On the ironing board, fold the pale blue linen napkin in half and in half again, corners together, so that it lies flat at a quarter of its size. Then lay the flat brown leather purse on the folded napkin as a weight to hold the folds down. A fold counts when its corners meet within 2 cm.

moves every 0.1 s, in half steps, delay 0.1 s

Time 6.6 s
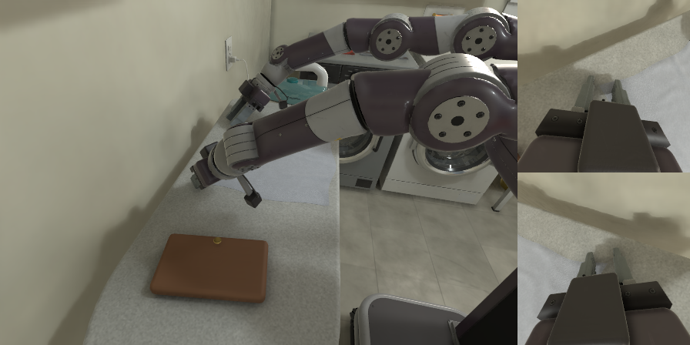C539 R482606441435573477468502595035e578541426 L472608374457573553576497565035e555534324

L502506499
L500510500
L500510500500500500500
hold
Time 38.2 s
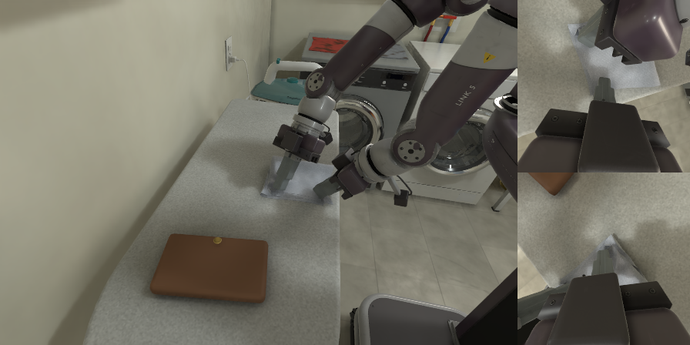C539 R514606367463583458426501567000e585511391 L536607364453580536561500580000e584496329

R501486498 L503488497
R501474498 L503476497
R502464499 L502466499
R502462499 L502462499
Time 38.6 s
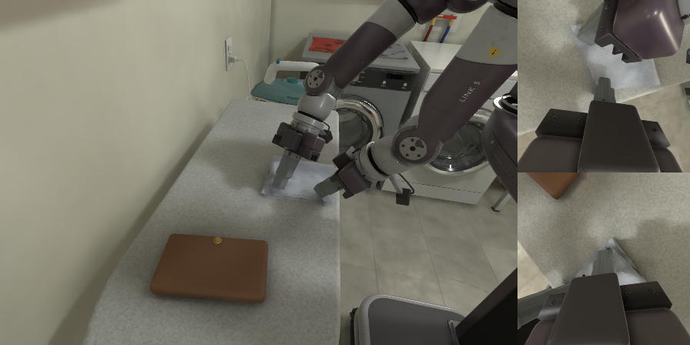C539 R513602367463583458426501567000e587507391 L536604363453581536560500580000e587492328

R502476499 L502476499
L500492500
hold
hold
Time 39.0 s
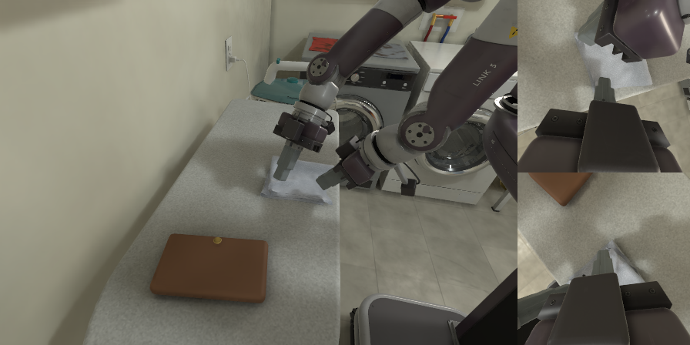C539 R513598367463583458426501567000e587505391 L536600363453581536560500580000e588490327

hold
hold
L504498501
hold
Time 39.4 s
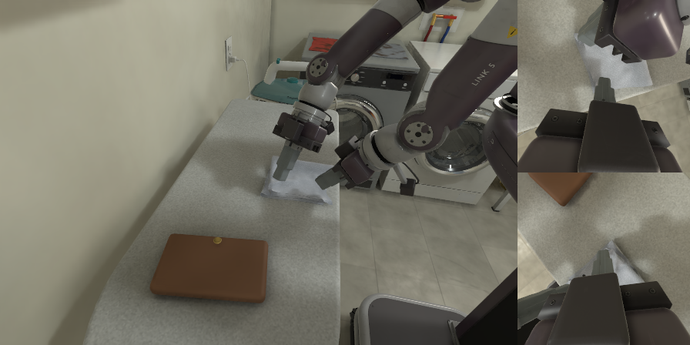C539 R513598367463583458426501567000e587505391 L536600363453581536560500580000e588490327

hold
hold
R506504492506490498500
R512508484509478495500
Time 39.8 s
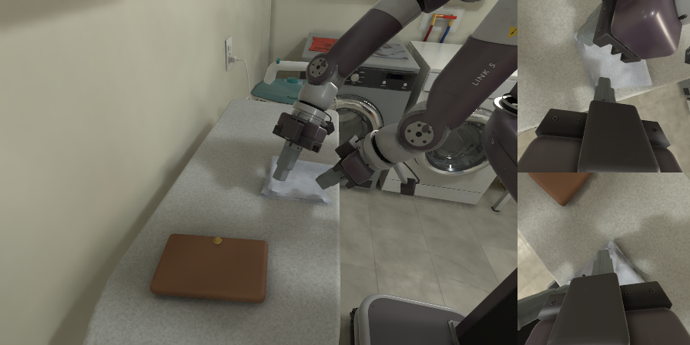C539 R514599366465584458424500565000e587506390 L537600364453581536560500580000e588490327

R514512477510472493500
R513512478510472493500
R514512482510472493500
R512512484509476495500
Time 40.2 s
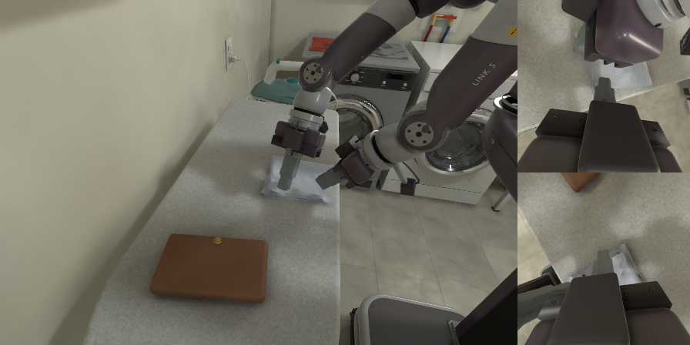C539 R517602362478589459412500547000e584508388 L537600364453581536560500580000e588490327

R508518490505486496500
R505522496
R502516499
R502508499
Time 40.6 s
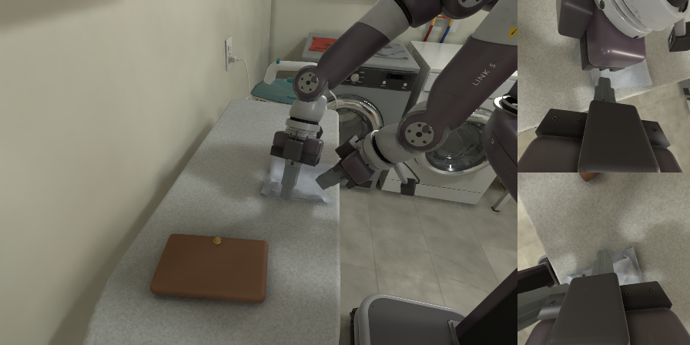C539 R517606360483590460409501541000e582512387 L537600364453581536560500580000e588490327

R498504501
R492502502
R487502504
R487502504
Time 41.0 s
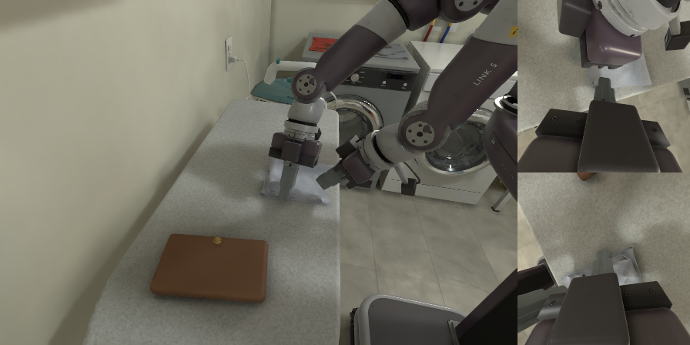C539 R516606361483590460409500541000e581513387 L537600364453581536560500580000e588490327

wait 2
R500502500
hold
L498500501
R500504500 L481512497
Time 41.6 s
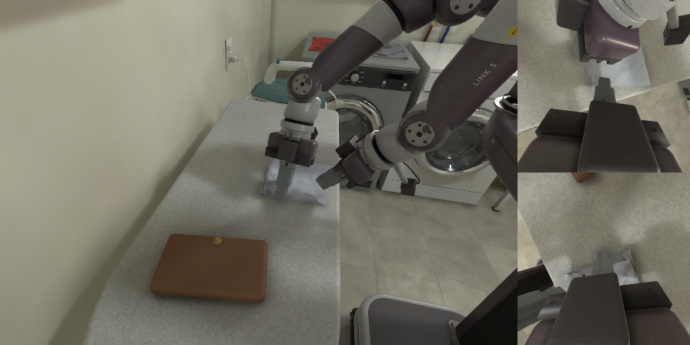C539 R515606361483590460409501541000e580514387 L537600364453581536560500580000e588490327

L463522494
L472528495
L489528499
L500520500
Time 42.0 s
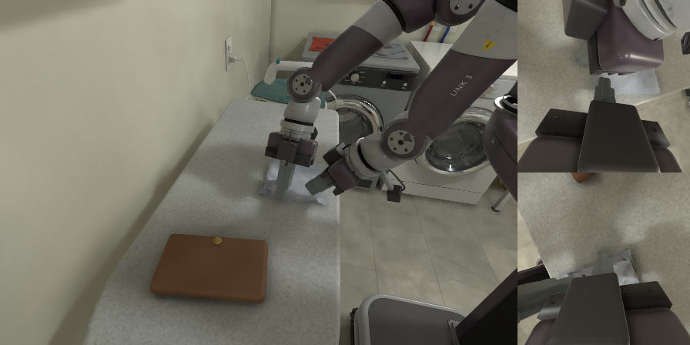C539 R514606361483590460409500541000e580514387 L531605363453581536561500580000e582496328

L504510499
L508504500
L514502498
L520502497
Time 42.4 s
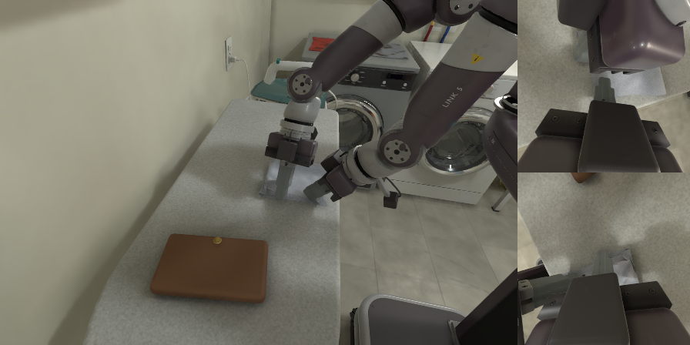C539 R515606361482590460409500541000e580514387 L532607363453580536560500580000e582496328

L520502497498500499500
L514498498
L508494498
L504482499
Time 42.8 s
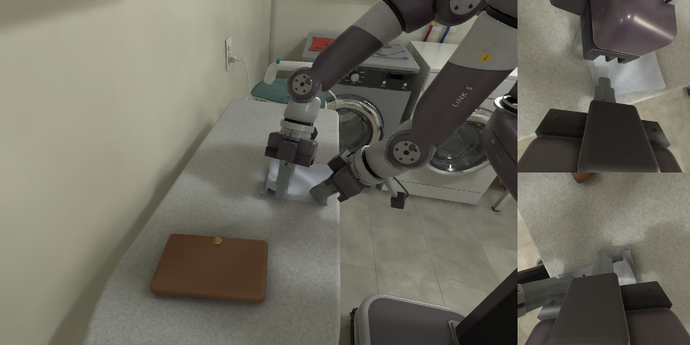C539 R515606361482590460409500541000e580514387 L535607362453581535560500580000e584495328

L502472501
L507470502
L510470506
L507480504
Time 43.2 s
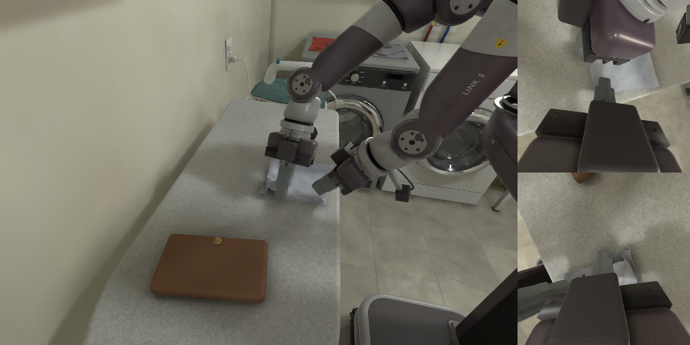C539 R515606361482590460409500541000e580514387 L535601363453581535560500580000e587490327

hold
hold
hold
hold
hold
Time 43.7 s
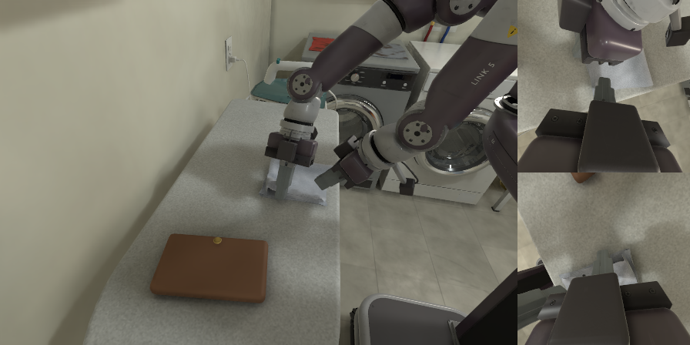C539 R514606361482590460409500541000e580514387 L536600363453581535560500580000e588490327

hold
L500500500
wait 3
R502494499 L498494492
R500480500 L493490483
R497470497498502501500 L482480474501496498500
R498464492496506499510 L473470462502494493500
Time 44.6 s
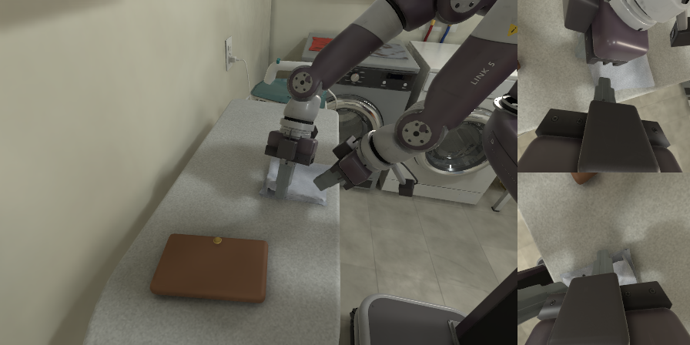C539 R514604361482590460409500541000e581511387 L534599361453581535560500580000e587488324

R492462486493512496507 L458468447502490491500
R484464480490516492504 L445470436501486489500
R479468475485520490500 L439478430503484489500
R476474473483522490508 L438484426503484489500
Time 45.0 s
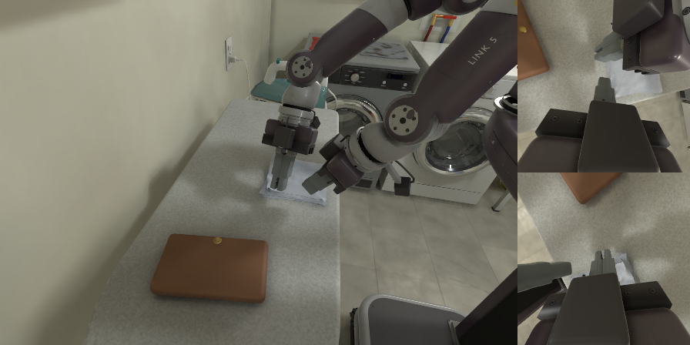C539 R511596357482588456414507550010e581510387 L524592349457584533553494585000e581483316

R476478471483524490500 L437490424503486487500
R475482470482526488506 L438494426503484487500
R474488468480526489500 L439498428503484489500
R473488468478528489507 L438500426503484489500
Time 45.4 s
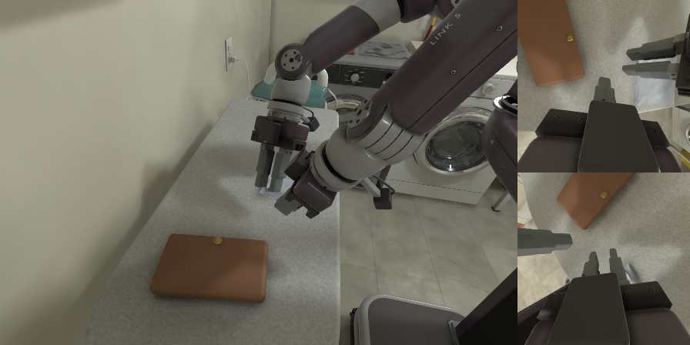C539 R505592351480583448426522564023e578513385 L510590332462587531542486590000e572485306

R471490469478530489500 L440502427501484489500
R468492467478530487506 L440506427501484489500
R465494464478532487500 L440508427501484487500
R463496463476534488504 L441512429503486487500
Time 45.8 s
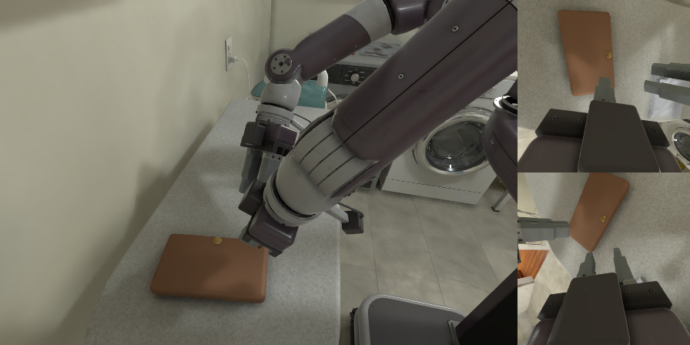C539 R498591343475576440445540574036e575520383 L496592315467590529529481594000e565493298

R463500463473536487500 L445516434504486491500
R463504463475536486500 L453520444502488491500
R469504471480530489500 L468518459500490494500
R480504481484520494500 L481514476499494498500
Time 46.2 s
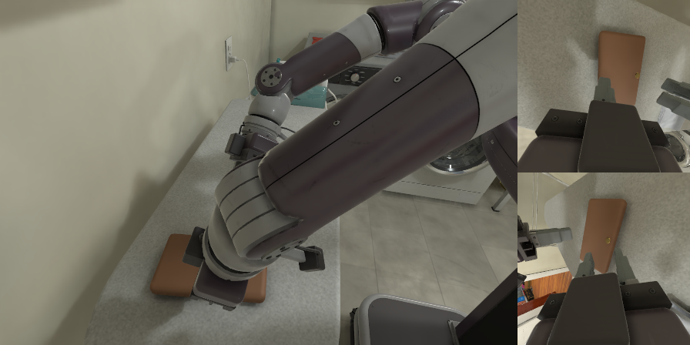C539 R489591334467568435471558576040e573528380 L484596301473592527518477596000e558505291

R492502492491510498500 L492506492
R500498500498504501500
hold
hold
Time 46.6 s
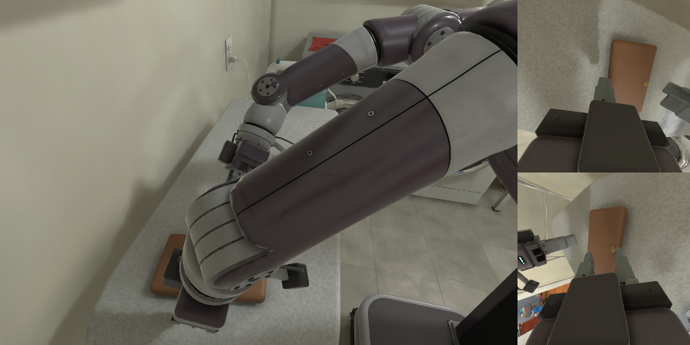C539 R487592332463566434477563575040e573529380 L482598299473592527517477596000e557507290

hold
hold
R503498503 L503496503
R505498505
L503496503
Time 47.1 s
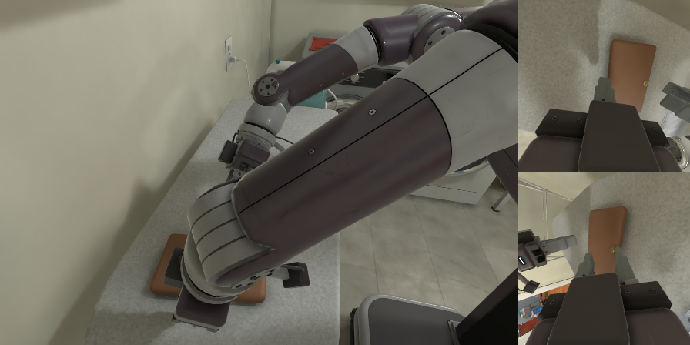C539 R487592333463566434477563575040e573529380 L482598299472592527517477596000e557507290

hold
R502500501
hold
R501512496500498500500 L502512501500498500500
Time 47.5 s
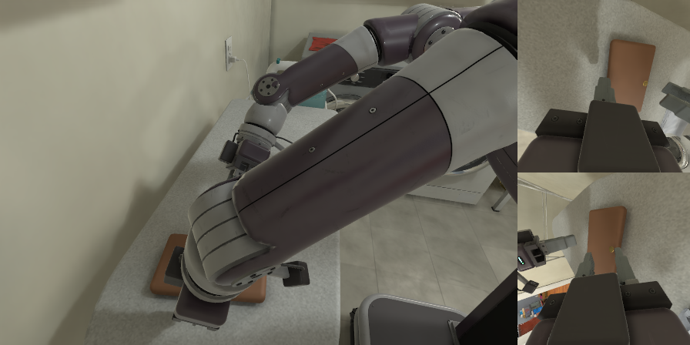C539 R487592333463566434477563575040e573530380 L482598299472592527517477596000e557507290

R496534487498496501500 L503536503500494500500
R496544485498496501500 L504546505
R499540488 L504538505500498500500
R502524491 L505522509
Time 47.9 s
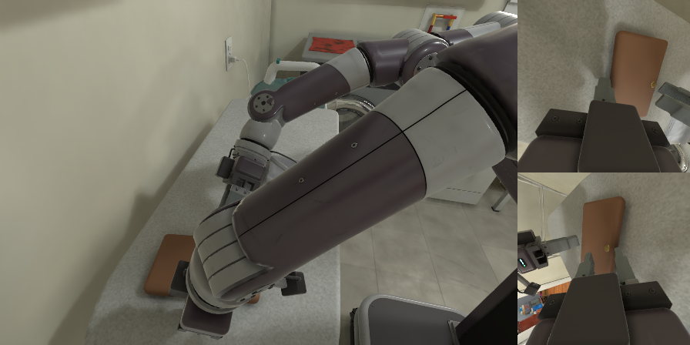C539 R486601330466565433476563574040e571541379 L482606300472592526514477596000e555512291

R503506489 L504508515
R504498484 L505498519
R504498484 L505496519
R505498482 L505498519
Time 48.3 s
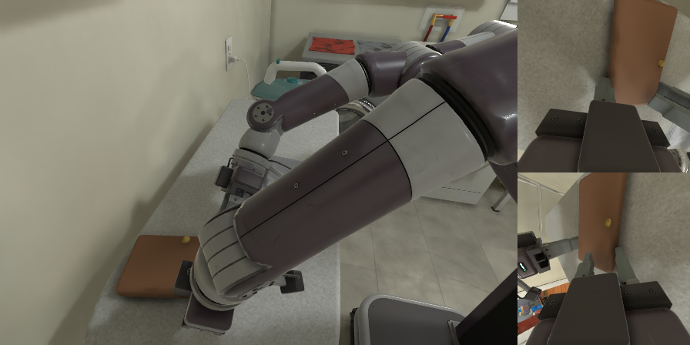C539 R485602328465566434476562575043e571544378 L482607302471592525513478597000e555512292

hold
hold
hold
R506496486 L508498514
